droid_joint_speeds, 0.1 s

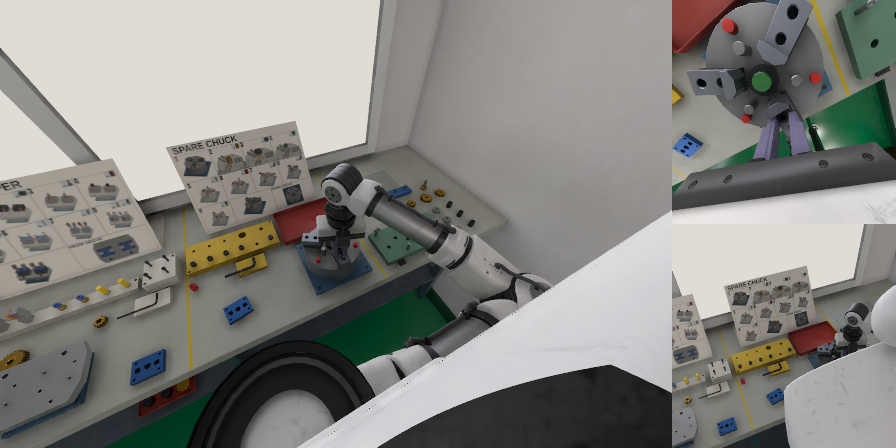R joints 97 82 -81 130 90 -102 51, 549 -195 975, 1 0 -100, -31 -95 -1, 15. Torso joints 688. Base. Head -26 49. Camera 240 -34 1477, 60 -29 -75, -44 -90 0

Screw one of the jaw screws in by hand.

[0.00, 0.00, 0.00, 0.00, 0.00, 0.00, 0.00, 0.72, 0.000, 0.000, 0.000, 0.00, 0.00, 0.00]
